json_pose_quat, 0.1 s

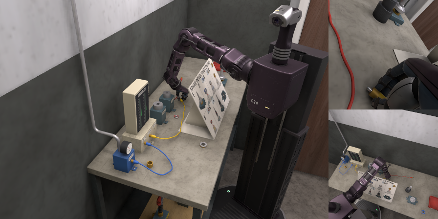R 56 -551 13, 2 -6 -100, -97 25 -4, 8, tips 14 30 104, 20 51 105, 5 50 105, -9 35 47, -18 35 43. Base. Camera 1087 481 878, -55 -63 -54, -76 65 1
{"arm": {"position": [0.056, -0.551, 0.013], "rotation": [0.011, 0.610, -0.791, 0.032], "gripper": 0.008, "thumb": [0.014, 0.030, 0.104], "index": [0.020, 0.051, 0.105], "middle": [0.005, 0.050, 0.105], "ring": [-0.009, 0.035, 0.047], "little": [-0.018, 0.035, 0.043]}, "base": [0.000, 0.000, 0.000]}

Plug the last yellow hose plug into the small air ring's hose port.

{"arm": {"position": [0.057, -0.551, 0.013], "rotation": [0.009, 0.610, -0.792, 0.030], "gripper": 0.000, "thumb": [0.015, 0.047, 0.097], "index": [0.018, 0.042, 0.102], "middle": [0.005, 0.043, 0.102], "ring": [-0.009, 0.036, 0.047]}}
